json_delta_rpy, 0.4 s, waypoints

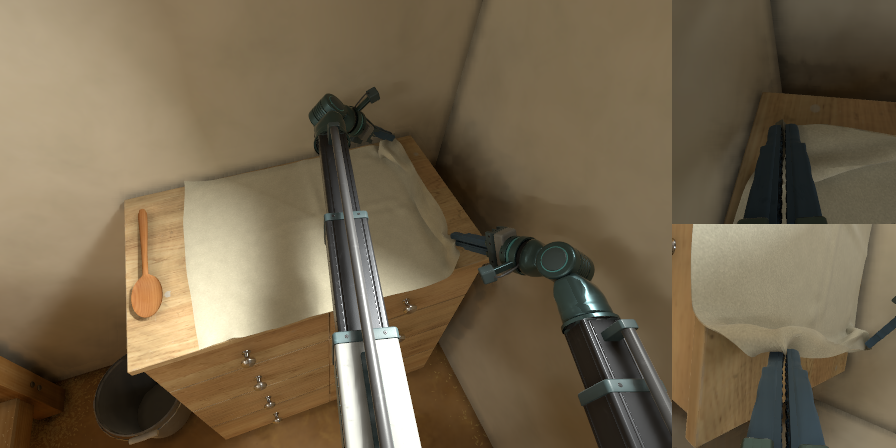R 624 230 945, 40 69 -61, 40 47 79, 2. L 875 485 946, 67 -43 -60, -54 -84 0, 2. Camera 68 258 1624, 56 26 -79, 44 -90 1

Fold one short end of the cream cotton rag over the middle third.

{"right": {"position": {"x": -31.5, "y": 31.4, "z": 18.2}, "rotation": {"roll": 13.6, "pitch": 18.6, "yaw": 8.4}, "grip": 0.05}, "left": {"position": {"x": -34.5, "y": 35.5, "z": 17.1}, "rotation": {"roll": -2.6, "pitch": -4.3, "yaw": -0.1}, "grip": 0.05}}
